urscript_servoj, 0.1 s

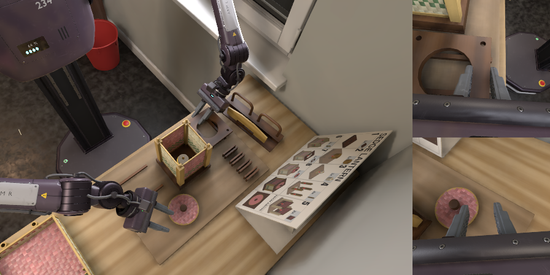R joints 68 33 -92 86 -26 -22 -93, 623 -7 85, 56 43 -71, 61 -79 0, 39. L joints 86 76 -129 93 -32 39 -158, 386 308 28, 1 -70 -71, -100 -1 0, 26. Torso joints 743. Base. Camera 786 -74 943, -31 34 -89, 64 76 7
servoj([1.1802, 0.5694, -1.6131, 1.5093, -0.4479, -0.3906, -1.6316]) # right
rq_move(164) # right
servoj([1.5032, 1.3212, -2.2512, 1.6228, -0.5499, 0.6824, -2.7501]) # left
rq_move(195) # left
set_torso([0.743])
set_base([0.000, 0.000, 0.0000])

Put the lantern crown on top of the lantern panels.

servoj([1.5084, 1.3240, -2.2498, 1.6254, -0.5571, 0.6830, -2.7509]) # left
rq_move(255) # left
set_base([0.000, 0.000, 0.0001])
